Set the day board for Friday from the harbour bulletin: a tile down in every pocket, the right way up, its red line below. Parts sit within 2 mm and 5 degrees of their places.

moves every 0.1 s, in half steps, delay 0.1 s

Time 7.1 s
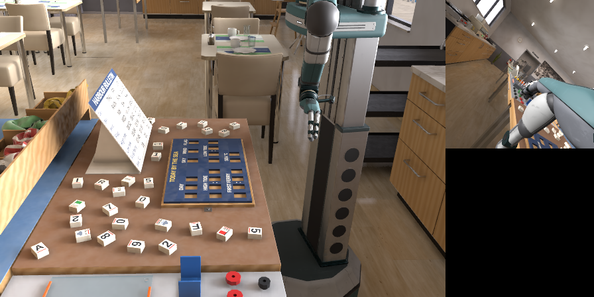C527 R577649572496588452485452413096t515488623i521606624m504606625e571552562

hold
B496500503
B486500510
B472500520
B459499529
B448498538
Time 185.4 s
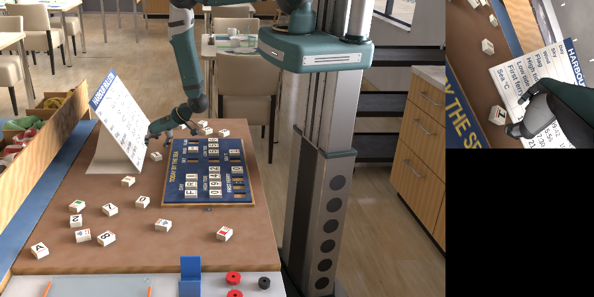C527 R441672604477594524403480489031t515515624i515579626m507544574e469540600

R506492510429568509500
R507498510428568511500
R507504510428568511500
R509512511430568511500
R510518509438560512500
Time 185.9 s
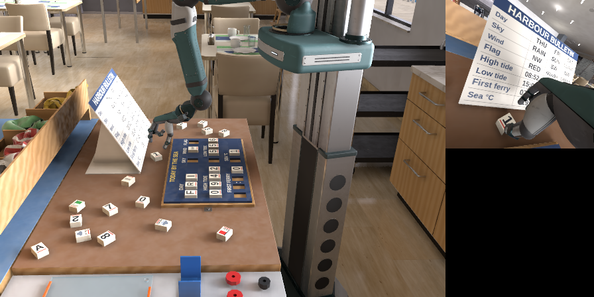C527 R442672604468592477420487559031t515515624i515579626m507544574e471541605

R509526507454546510500
R505524505471528506500
R501514504487514502500
hold
hold
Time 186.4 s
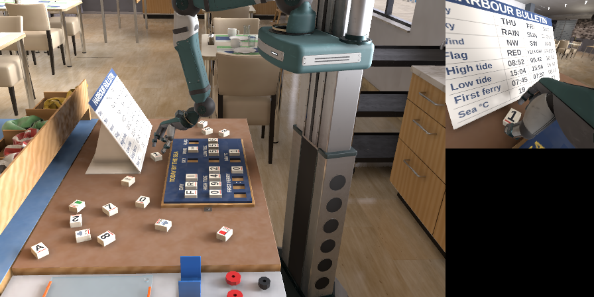C527 R443676605457583465437500577031t515515624i515579626m507544574e471547607

hold
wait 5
R492518500
R485536502
R487540501
R496530499500500500500
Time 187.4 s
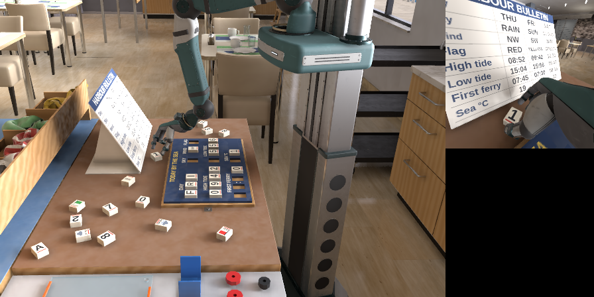C527 R441681605457583465437500577031t515515624i515579626m507544574e472552606

R500516500
hold
hold
hold
Rt500512500i500487500
hold
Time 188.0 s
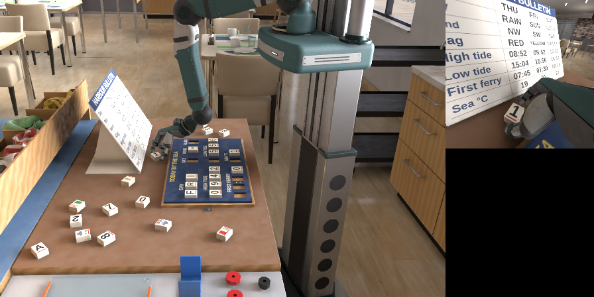C527 R441684605457583465436500577030t515515625i515578626m507544574e472554606

Rt500505500i500494500
Rt501504499i501495499m500500499
R499500498506492493500i501495498m500500497
R495498496518478482500t501507499i501493499
R492496498529464473500i501493499m500500497
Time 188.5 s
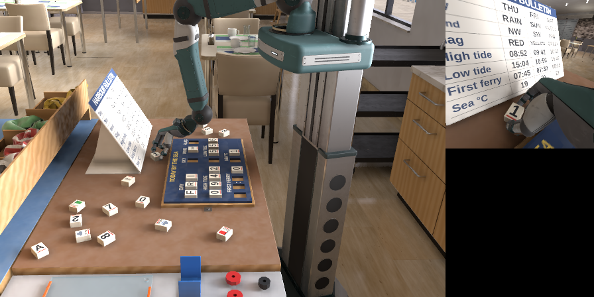C527 R441684605461586466433500575021t515521625i515571626m507544572e472552606

R492496498535454471500t500507499m500500497
R493496496539446474500
R492496491540444476500
R494498490539442480500m500500498
R496500491539440486500
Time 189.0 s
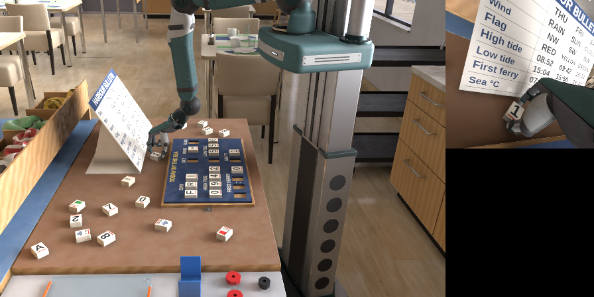C527 R440683605494599488408499538020t515522625i515571626m507544569e470543603

R500500492541440493500
R500500492542440497500
R500502492540446499500
R502502492535452502500
R502494494526466503500
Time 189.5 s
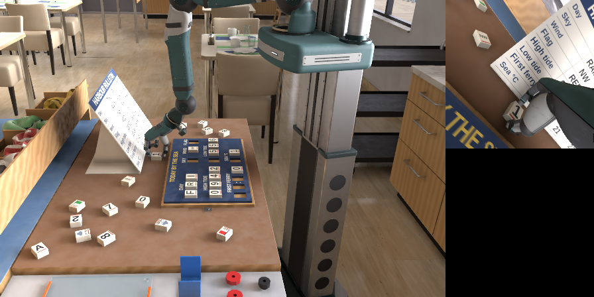C527 R440683604497597523401500487020t515522625i515571626m507544567e469543599

R501480498
R509458498
R530438496499502498500
R559436490495504495500
R585448485493506494500
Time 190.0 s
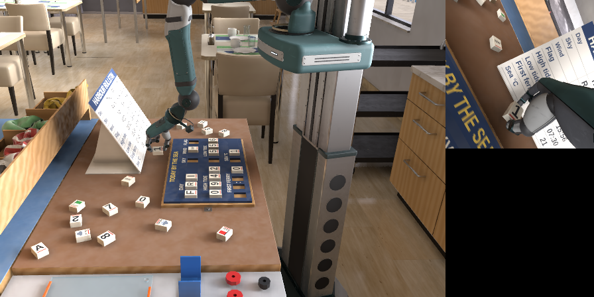C527 R444673603494595530403501477020t515522625i515571626m507544567e470532598

R602466479492508491500
R608482477492508491500
R610494477492508491500
R614502480493508490500
R613512482493508490500
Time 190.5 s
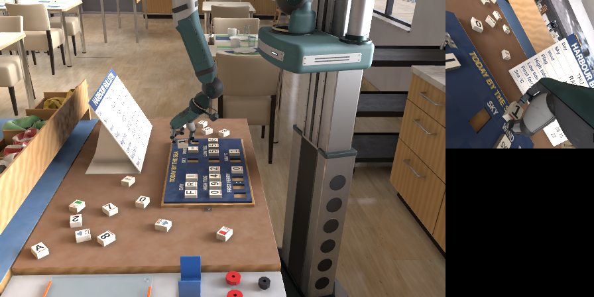C527 R468667598501597524402505482020t515522625i515571626m507544567e470529598

R609526483494508490500
R590538484494506492500
R557546489
R528538496499502498500
R511518499
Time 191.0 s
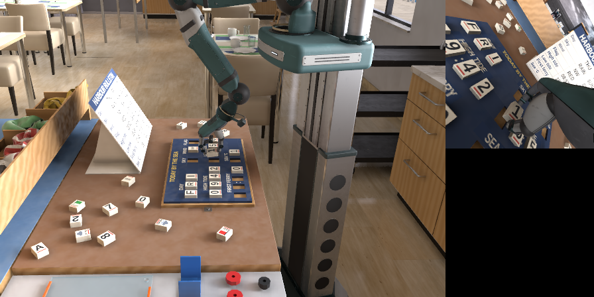C527 R494676593509598518401511488020t515522625i515571626m507544567e469546597

hold
hold
hold
hold
R499504504500502500500t500507499
R500508508499504502500
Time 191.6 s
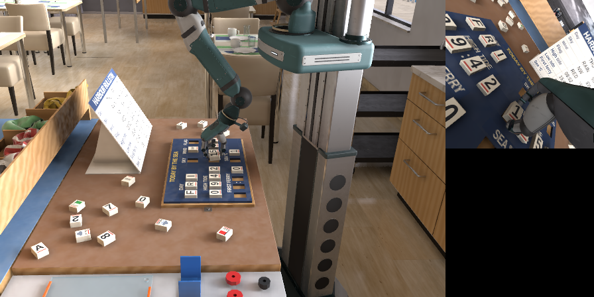C527 R494677593510598518401512488020t515522625i515571626m507544567e469547598

R500510506
R499508502m500500499
R495506496
R494504492498500501500
R498506493499498510500
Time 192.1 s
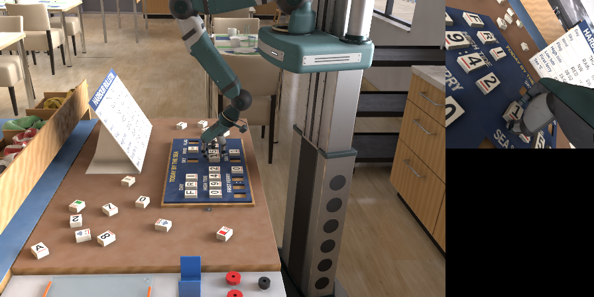C527 R494679593509598518401511490020t515522625i515571626m507544566e470549598

R503510497503498518500
R506510500503498518500
R508508500502498513500
hold
hold
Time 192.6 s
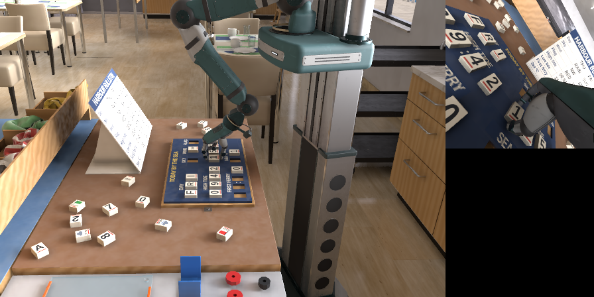C527 R494680593497598520401499489020t514522625i515571626m507544566e471557597

R502506501500500500500t502507499
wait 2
R500506500t502505499i501494499
R500504500t500502500i500498500
R500502500t500499500i500501500
R500498500t500497500i500504500
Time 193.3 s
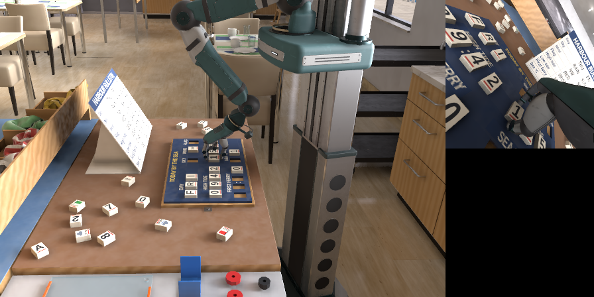C527 R494680593497598520401499489021t514522625i515572626m507544566e471557597

R500486500t500495500i500505500
R499470504500502500500t500490500i500509500m500500504
R497452526498516499500t501494500i500506500m500500506
R493444554494532500500i500503499
R490450587491548502500m499500504
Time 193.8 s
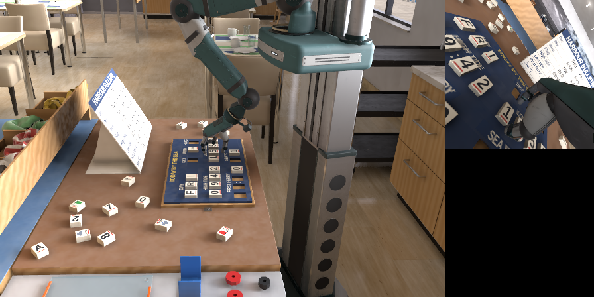C527 R494672596498598519400499496033t515513625i515580626m507544571e470552600

R490464609491558502500
R488478621491560504500
R485488627491558504500m500500501
R483496626491554504500
R485500625490550506500
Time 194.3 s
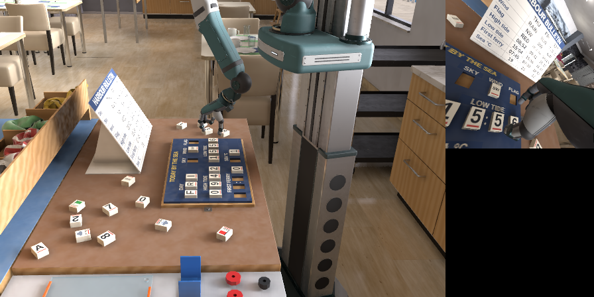C527 R490665624503600509411498545033t515513624i515580625m506544574e481536630

R487504625490546506500
R487510625492544506500
R488522621492540506500
R491534614492534506500
R494540588495524505500
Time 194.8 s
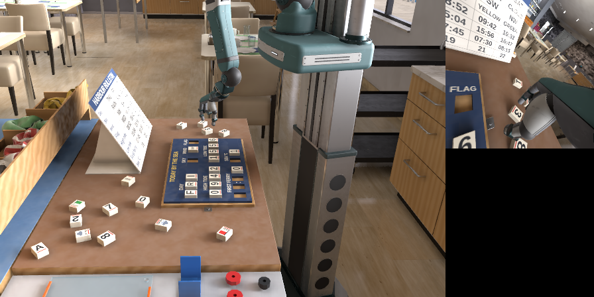C527 R486670658498600498437500578033t515513624i515580625m506544574e498531650

R497540555499514504500
R499526525499506502500
hold
R501500502
hold
hold
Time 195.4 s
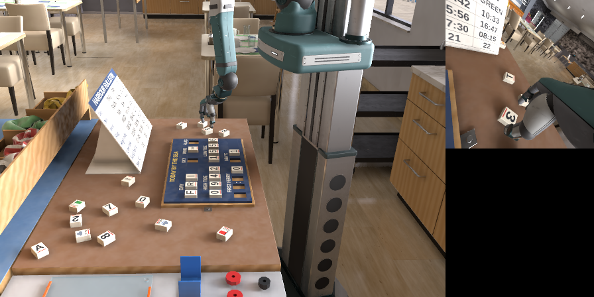C527 R485676666497600497443500582033t515513624i515580625m506544574e501536653

hold
R501516502t500505500i500495500
R503532505500500500500
R501536502t500505500i500495500
R500530500
R500516500t500505499i500495499m500500497
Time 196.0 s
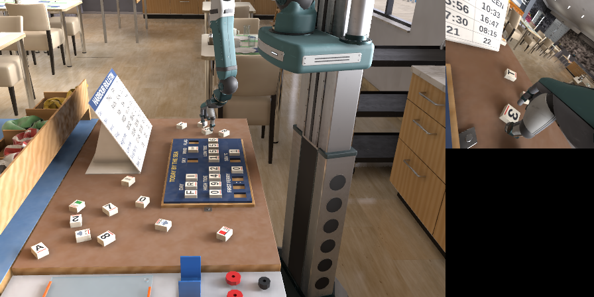C527 R485682666497600497443500582026t515518624i515575625m506544574e501542653

Rt500501500i500498500m500499500
Rt500504500i500496500m500500498
R500500500t500499501i500502501m500500502
Rt500505500i500496500
Rt500503500i500496500
Rt500505499i500495499m500500499
